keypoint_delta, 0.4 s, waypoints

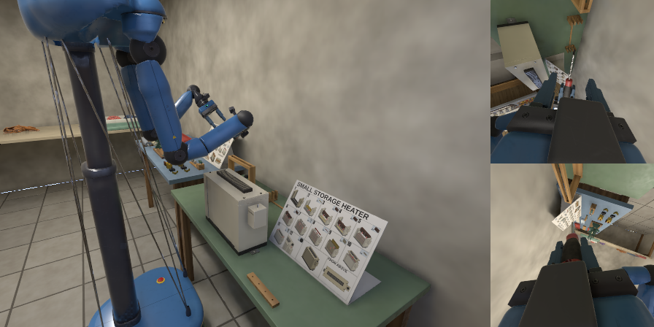R -42 281 1295, -18 47 86, -74 50 -44, 33. L -144 244 1422, 64 71 -28, 75 -51 43, 58. Base. Camera 708, 0 32 95, 100 0 0

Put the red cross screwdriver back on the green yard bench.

R499500500476515486525483514 L499500500 B556501501
